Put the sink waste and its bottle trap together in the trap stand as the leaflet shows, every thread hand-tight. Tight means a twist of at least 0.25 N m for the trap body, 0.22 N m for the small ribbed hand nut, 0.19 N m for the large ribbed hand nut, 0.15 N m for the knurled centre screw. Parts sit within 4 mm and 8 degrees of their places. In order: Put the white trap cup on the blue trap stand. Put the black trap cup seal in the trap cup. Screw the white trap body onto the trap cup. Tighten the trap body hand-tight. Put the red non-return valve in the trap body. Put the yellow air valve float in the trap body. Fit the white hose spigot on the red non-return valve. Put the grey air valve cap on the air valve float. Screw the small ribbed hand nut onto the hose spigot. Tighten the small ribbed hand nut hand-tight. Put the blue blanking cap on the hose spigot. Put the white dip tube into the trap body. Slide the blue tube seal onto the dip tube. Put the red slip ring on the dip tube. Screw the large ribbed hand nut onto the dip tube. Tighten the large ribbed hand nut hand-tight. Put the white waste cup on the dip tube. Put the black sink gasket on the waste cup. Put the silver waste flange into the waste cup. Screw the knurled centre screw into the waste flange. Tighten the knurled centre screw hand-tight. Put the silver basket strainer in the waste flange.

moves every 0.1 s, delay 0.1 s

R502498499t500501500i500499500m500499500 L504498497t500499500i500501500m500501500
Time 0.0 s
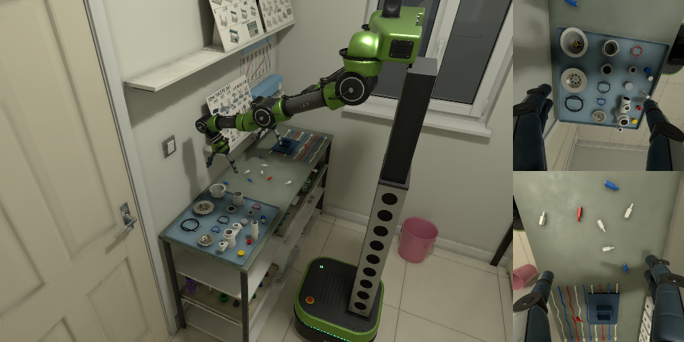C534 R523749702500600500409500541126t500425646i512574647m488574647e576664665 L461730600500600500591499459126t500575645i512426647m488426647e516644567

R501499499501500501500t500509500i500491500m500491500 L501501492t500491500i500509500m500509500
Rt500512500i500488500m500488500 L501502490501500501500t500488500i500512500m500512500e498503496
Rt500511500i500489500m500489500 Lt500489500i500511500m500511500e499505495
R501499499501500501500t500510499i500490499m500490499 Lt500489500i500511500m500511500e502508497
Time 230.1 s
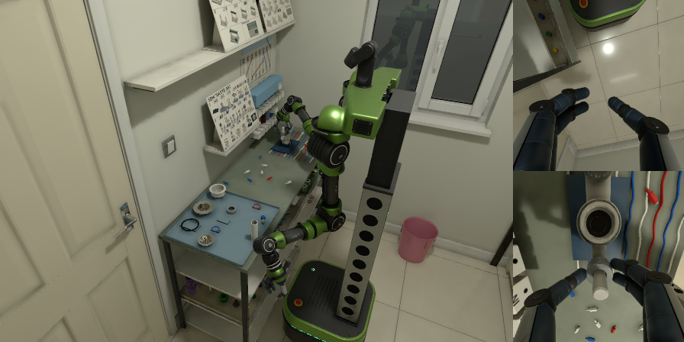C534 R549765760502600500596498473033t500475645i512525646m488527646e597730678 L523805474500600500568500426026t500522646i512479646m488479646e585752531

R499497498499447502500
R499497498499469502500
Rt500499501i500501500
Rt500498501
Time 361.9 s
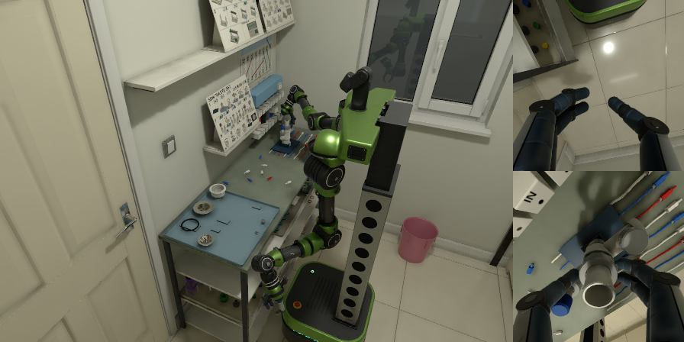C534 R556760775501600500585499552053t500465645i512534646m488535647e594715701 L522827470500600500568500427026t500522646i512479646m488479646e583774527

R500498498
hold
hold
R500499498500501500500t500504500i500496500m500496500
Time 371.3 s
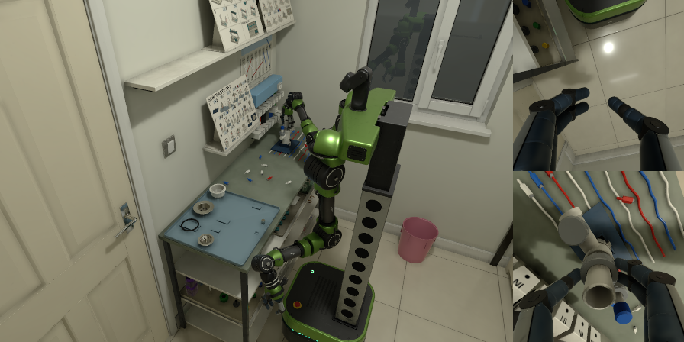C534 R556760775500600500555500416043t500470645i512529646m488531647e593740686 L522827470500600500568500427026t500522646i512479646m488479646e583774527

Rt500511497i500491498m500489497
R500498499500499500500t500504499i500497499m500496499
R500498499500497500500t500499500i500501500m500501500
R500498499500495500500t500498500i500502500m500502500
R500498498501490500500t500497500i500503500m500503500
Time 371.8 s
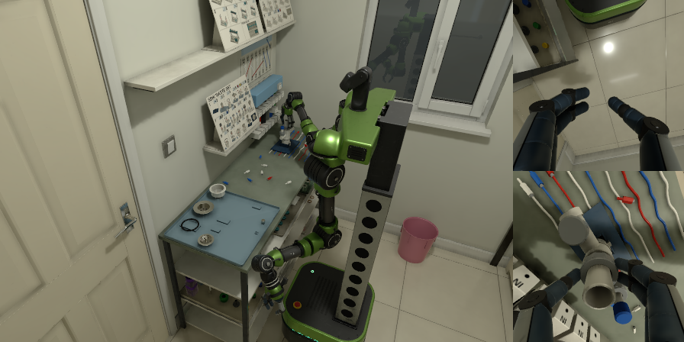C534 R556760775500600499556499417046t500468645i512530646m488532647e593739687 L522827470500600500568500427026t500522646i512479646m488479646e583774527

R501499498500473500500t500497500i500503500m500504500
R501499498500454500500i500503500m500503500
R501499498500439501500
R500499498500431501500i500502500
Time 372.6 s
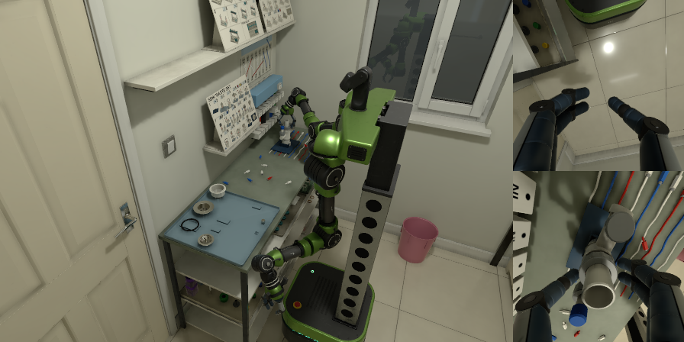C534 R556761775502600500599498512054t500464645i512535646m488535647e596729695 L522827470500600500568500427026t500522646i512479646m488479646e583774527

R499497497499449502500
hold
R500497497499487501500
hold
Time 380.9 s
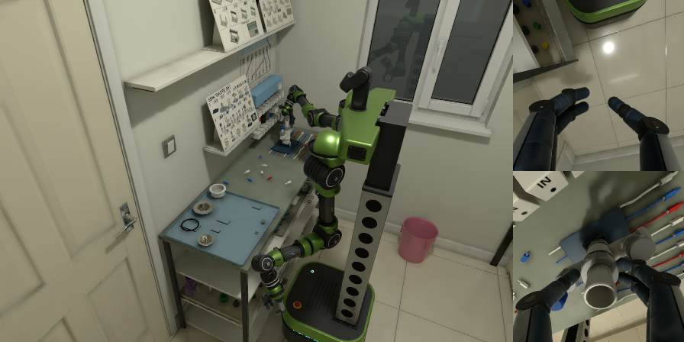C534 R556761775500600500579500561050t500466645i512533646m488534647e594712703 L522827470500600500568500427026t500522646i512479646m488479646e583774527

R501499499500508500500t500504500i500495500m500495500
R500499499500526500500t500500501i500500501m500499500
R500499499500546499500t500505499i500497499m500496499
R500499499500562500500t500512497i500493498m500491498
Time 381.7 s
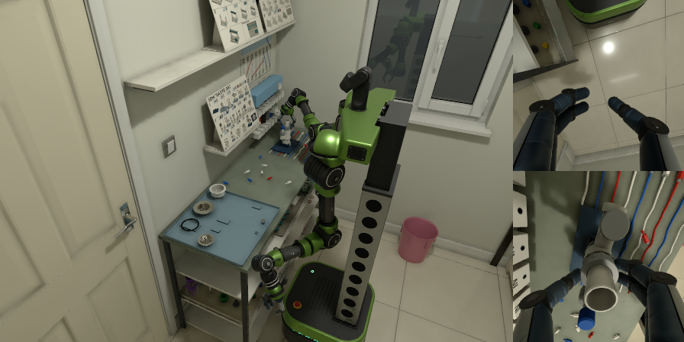C534 R557761775502600499597498476043t500470644i512530646m488531646e596731694 L522827470500600500568500427026t500522646i512479646m488479646e583774527

R500498499501570501500
R499498500502552501500m500487497
hold
hold
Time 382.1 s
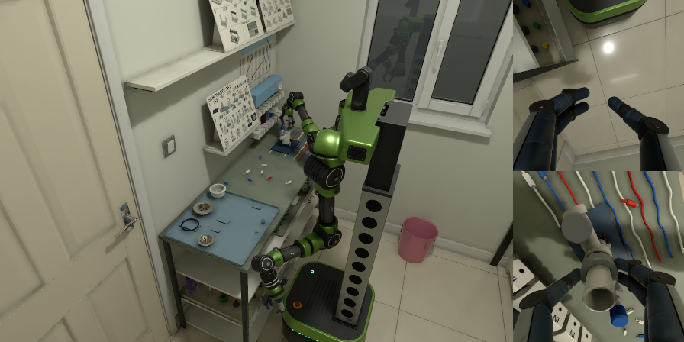C534 R557761775500600499560499420043t500470645i512529646m488530647e594739687 L521827470500600500568499427026t500522646i512479646m488479646e583774527

R500498499
hold
hold
R500498499500499500500t500511497i500492498m500491498
R500498499500497500500t500504499i500497499m500497499
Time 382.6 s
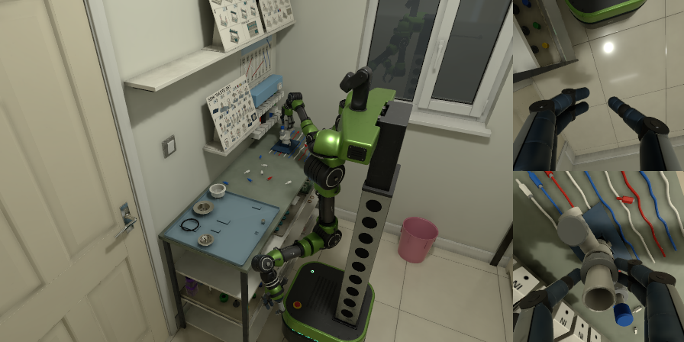C534 R557761775500600500555499416043t500470645i512529646m488530647e593740686 L522827470500600500568500427026t500522646i512479646m488479646e583774527

R500498499500495500500t500499500i500501500m500501500
R500498498501491501500t500498500i500502500m500502500
R501498498500473501500t500497500i500503500m500503500
R501499498500454500500t500497500i500503500m500503500
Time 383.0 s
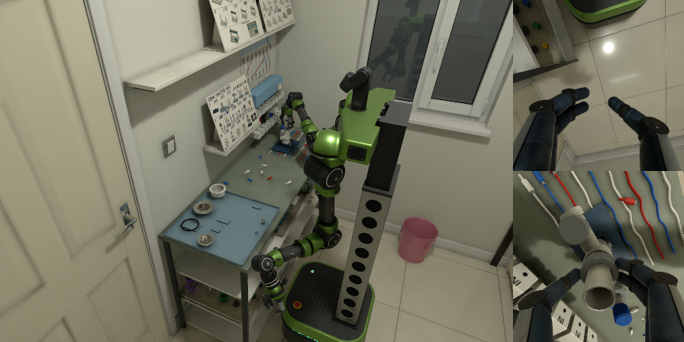C534 R556761775500600500560499420047t500468645i512532646m488532647e593739687 L522827470500600500568500427026t500522646i512479646m488479646e583774527

R501499498500438500500t500497500
R500499498500431501500
R500498498500428501500
R500498499500427502500i500501500
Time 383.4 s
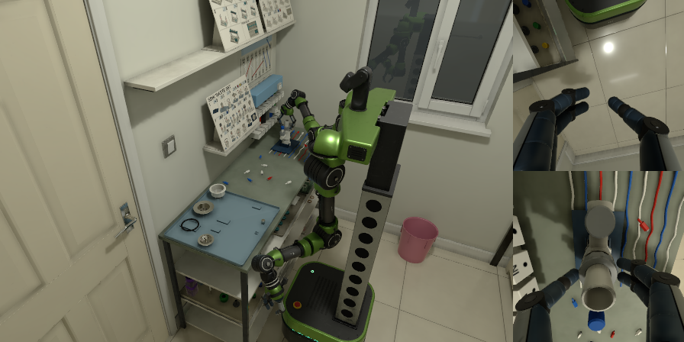C534 R556761775502600499596498472052t500465645i512534646m488535647e595735691 L522827470500600500568500427026t500522646i512479646m488479646e583774527

R500498498500427502500
R499497498499431502500
R499497497499449502500
hold
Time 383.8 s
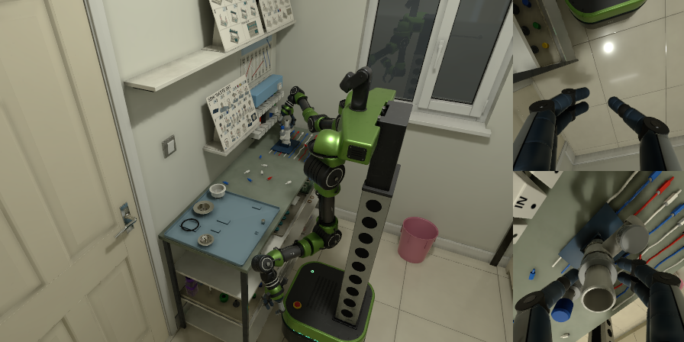C534 R556761775501600500588499547053t500464645i512534646m488535647e595720700 L522827470500600500568500427026t500522646i512479646m488479646e583774527

hold
hold
hold
hold
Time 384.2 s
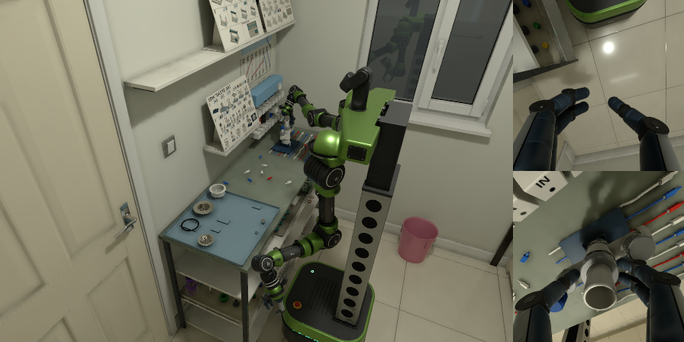C534 R556761775500600500579500561053t500464645i512534646m488535647e594712703 L522827470500600500568500427026t500522646i512479646m488479646e583774527

R501498499500501500500t500504500i500496500m500496500
R501498499500503500500i500495500m500495500
R501498499500504500500t500504500
R501499498501508500500t500504500i500495500m500495500
R500499499501525500500t500502500i500498500m500498500
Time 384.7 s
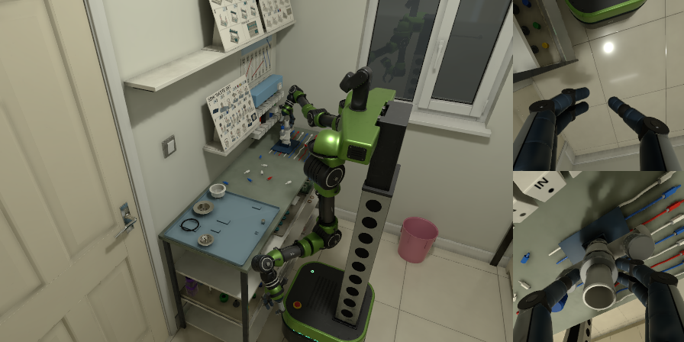C534 R556761775500600500580500560047t500467645i512531646m488531647e594712702 L522827470500600500568500427026t500522646i512479646m488479646e583774527

R500500499501546499500t500508499i500494499m500494499
R500499499500562500500t500514497i500490498m500490498
R500499499500570501500t500515496i500489497m500489497
R500499499500573501500t500516496i500488497m500488497
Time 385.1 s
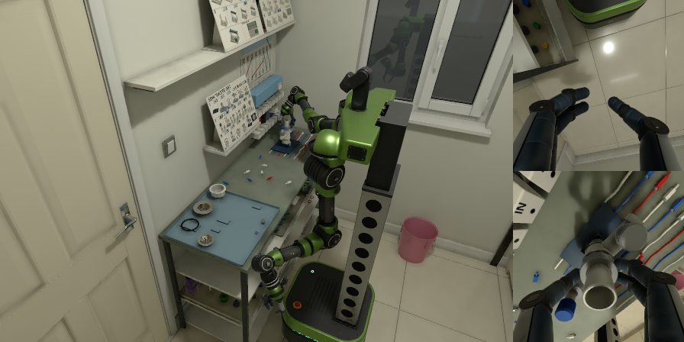C534 R556761775502600500597498525044t500469645i512530647m488530647e595723698 L522827470500600500568500427026t500522646i512479646m488479646e583774527

R500499499501573501500i500487497m500487497
R500499499501573501500
R500499499501570501500
R500499499502552501500
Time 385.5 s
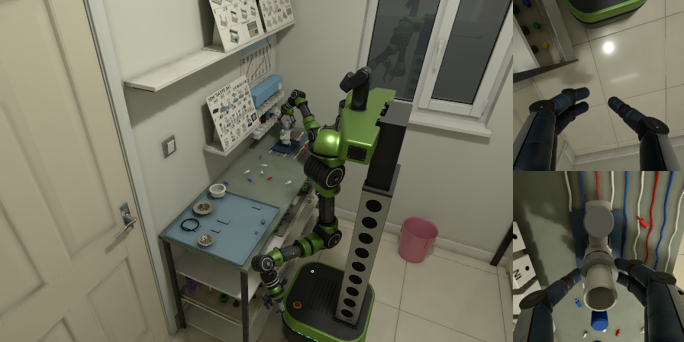C534 R556761775501600499586498449043t500470645i512530646m488530646e595736690 L522827470500600500568500427026t500522646i512479646m488479646e583774527

hold
R500499499501513500500
hold
hold
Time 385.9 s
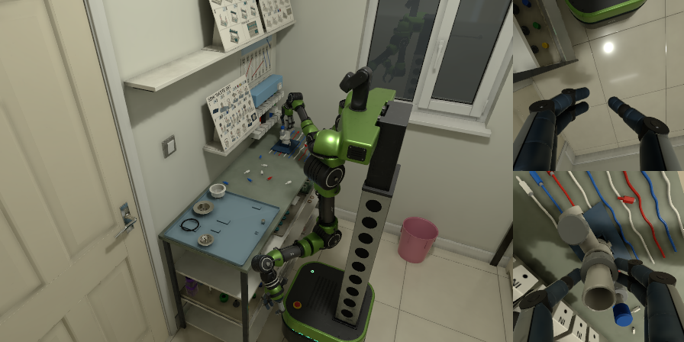C534 R556761775500600500556500417043t500470645i512530646m488530646e593740686 L521827470500600500568500427026t500522646i512479646m488479646e583774527

hold
R500498499500499500500t500511497i500491498m500491498
R501498499500497500500t500504499i500497499m500497499
R501498499501495500500t500499500i500501500m500501500
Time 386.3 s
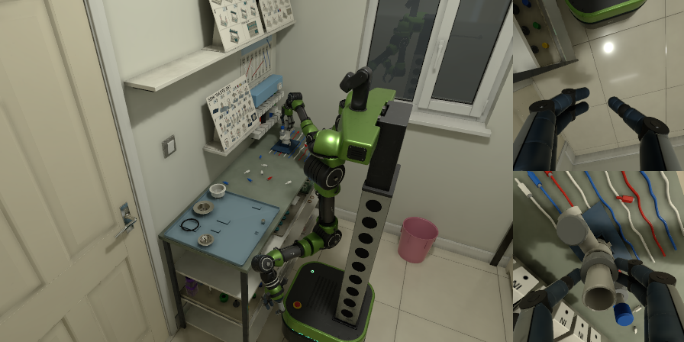C534 R556761775500600499555499416043t500469645i512530646m488530646e593740686 L522827470500600500568500427026t500522646i512479646m488479646e583774527

R501499499501490500500t500498500i500502500m500502500
R500499498500473500500t500497500i500503500m500503500
R500499498500453500500t500497500i500503500m500503500
R500498498500438500500m500503500
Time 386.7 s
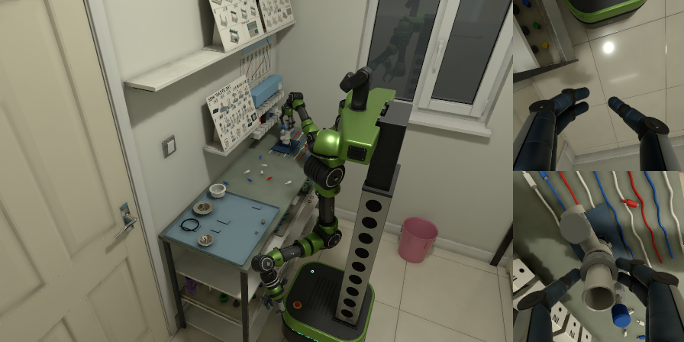C534 R556761775501600499568499427049t500467645i512533646m488533646e594739687 L522827470500600500568500427026t500522646i512479646m488479646e583774527

R501499499500431501500
R500498499500428502500i500501500
R500498499500428502500t500499500
R499497498500427502500
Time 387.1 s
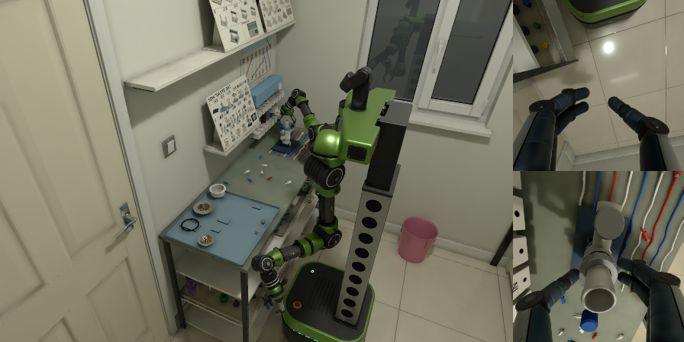C534 R557761775502600500600498492052t500465645i512534646m488535646e596732693 L522827470500600500568500427026t500522646i512479646m488479646e583774527

R499497498499431502500
R499497497499449502500
hold
R500497497500487501500
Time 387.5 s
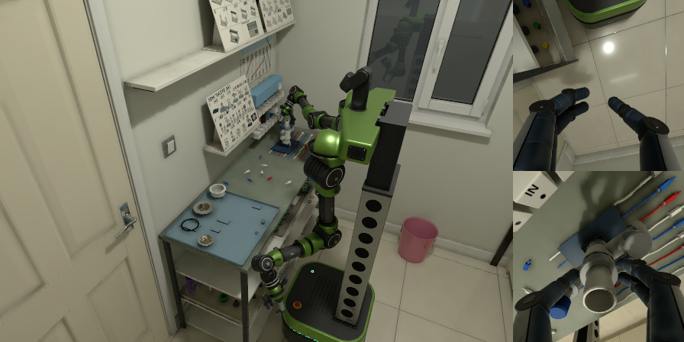C534 R556761775501600500583499556053t500464645i512534646m488535646e594715701 L521827470500600500568500427026t500522646i512479646m488479646e583774527

hold
R501498498
hold
hold
R501499498500502500500t500504500i500496500m500496500
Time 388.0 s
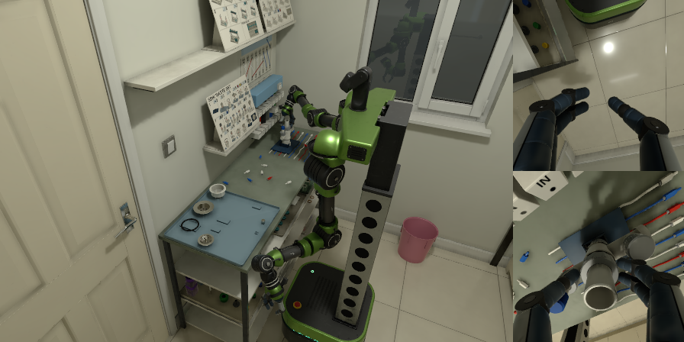C534 R556761775500600500579500562053t500464645i512534646m488535646e594712702 L522827470500600500568500427026t500522646i512479646m488479646e583774527

R501499499500503500500i500495500m500495500
R501499499500504500500t500504500
R500499499500508500500t500504500i500495500m500495500
R500499499500526500500t500502500i500499500m500498500
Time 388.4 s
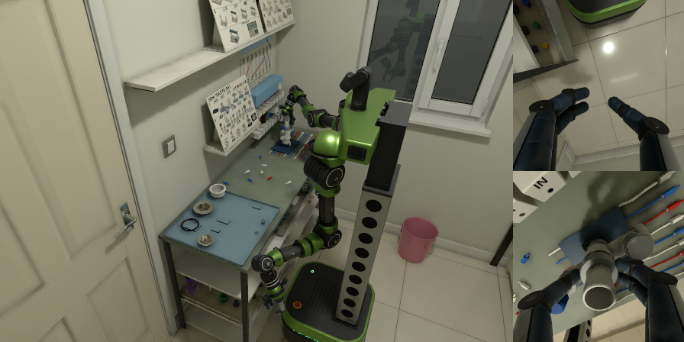C534 R556761775500600500580500559047t500468645i512531646m488531647e594713702 L522827470500600500568500427026t500522646i512479646m488479646e583774527

R500499499500546499500t500508499i500495499m500494499
R500500499500562500500t500514497i500490498m500490498
R500499499500570500500t500515496i500489497m500489497
R500499499501573501500t500516496i500488497m500487497
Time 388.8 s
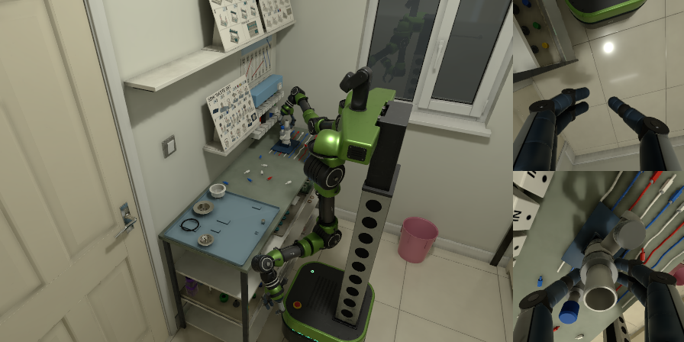C534 R556761775502600500599499516044t500469645i512530646m488530647e595723698 L522827470500600500568500427026t500522646i512479646m488479646e583774527

R500499499501574501500t500515496
R500499499502574501500
R500499499502570501500
R500499499502551501500
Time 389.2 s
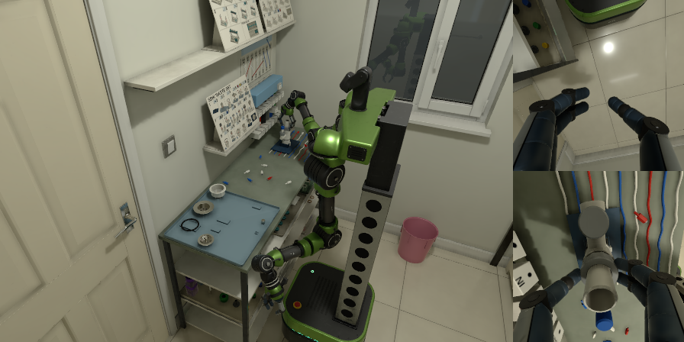C534 R557761775501600499580498440043t500470645i512530646m488530646e595736690 L522827470500600500568500427026t500522646i512479646m488479646e583774527

R500499499501530500500
R500498499501513500500
hold
hold
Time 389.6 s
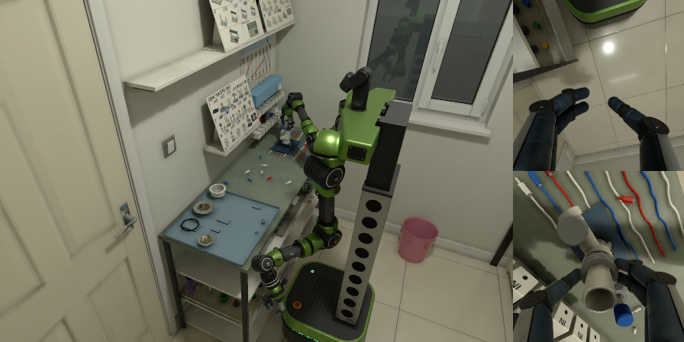C534 R557761775500600499555499416043t500470645i512530646m488530646e593740686 L521827470500600500568500427026t500522646i512479646m488479646e583774527

hold
R500498499500498500500t500511497i500491498m500490498
R500499499500497500500t500504500i500497500m500497500
R501499499500495500500t500499500i500501500m500501500
R501499499500490500500t500498500i500502500m500502500
